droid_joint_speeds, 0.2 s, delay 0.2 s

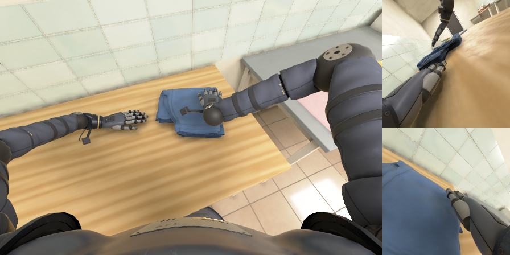R joints 91 17 -132 100 -156 66 -55, 582 -73 848, 26 -2 -97, 96 -9 26, 25, tips 55 104 75, 26 141 100, 4 147 109, -17 142 100, -40 124 85. L joints 55 51 -96 56 -10 55 62, 525 294 759, 9 -40 -91, -31 86 -41, 30, tips 55 -104 75, 27 -143 97, 4 -154 102, -18 -145 97, -40 -122 85. Torso joints 721. Base. Head 0 57. Camera 120 0 1419, 54 0 -84, 0 -100 0

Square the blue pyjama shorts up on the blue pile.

[0.15, 0.63, 0.18, 0.42, 0.13, -0.05, -0.49, 0.69, 0.000, 0.000, 0.000, 0.000, 0.000, 0.000, 0.000, 0.000, 0.000, 0.000, 0.000, 0.000, 0.000, 0.000, 0.000, 0.03, 0.02, -0.01, 0.03, -0.01, 0.00, 0.03, 0.70, 0.000, 0.000, 0.000, 0.000, 0.000, 0.000, 0.000, 0.000, 0.000, 0.000, 0.000, 0.000, 0.000, 0.000, 0.000, -0.014, 0.000, 0.000, 0.00, 0.00, 0.00]
